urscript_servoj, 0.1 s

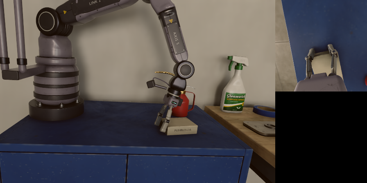R joints 17 66 92 -13 39 -16, 393 -153 924, -30 -6 -95, -18 98 0, 42. Camera 256 -740 1168, 8 97 -22, 100 -7 7
servoj([0.3027, 1.1466, 1.6032, -0.2346, 0.6829, -0.2777])
rq_move(138)

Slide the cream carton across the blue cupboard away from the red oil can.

servoj([0.3075, 1.1422, 1.6189, -0.2403, 0.6720, -0.2762])
